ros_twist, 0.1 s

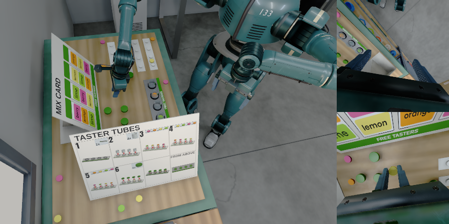R 577 -290 77, 21 -14 -97, -57 -82 0, 24. L 396 129 265, 0 0 -100, 0 100 0, 110. Base. Camera 936 207 945, -44 -25 -86, -63 78 9

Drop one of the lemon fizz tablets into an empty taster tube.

right_twist: {linear: {x: -0.111, y: 0.192, z: 0.024}, angular: {x: 0.00, y: 0.00, z: 0.00}}
right_gripper: {position: 0.018}
left_twist: {linear: {x: 0.000, y: 0.000, z: 0.000}, angular: {x: 0.00, y: 0.00, z: 0.00}}
left_gripper: {position: 0.110}
cmd_vel: {linear: {x: 0.000, y: 0.000}, angular: {z: 0.00}}
